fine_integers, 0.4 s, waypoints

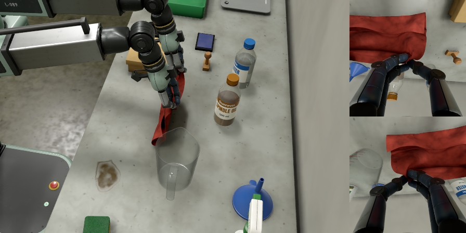R 742 -53 151, 37 3 -93, -1 100 2, 0, tips 0 -8 144, 12 8 146, -12 8 146. L 742 102 150, 36 -4 -93, 2 100 -4, 0, tips 0 7 143, 12 -7 145, -12 -3 144. Camera 824 -842 991, -6 66 -75, 99 16 6
74177,-5267,15101,-67,27668,365,0,0,-756,14370,1152,784,14576,-1152,758,14590,74183,10154,15008,124,27771,-581,0,0,664,14323,1152,-679,14549,-1151,-321,14411

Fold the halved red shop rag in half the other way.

74067,-5230,24032,-86,25489,325,4,0,-602,14336,1152,573,14449,-1151,653,14470,74045,10188,23912,65,25521,-516,0,0,57,14105,1152,-2,14266,-1151,-195,14370
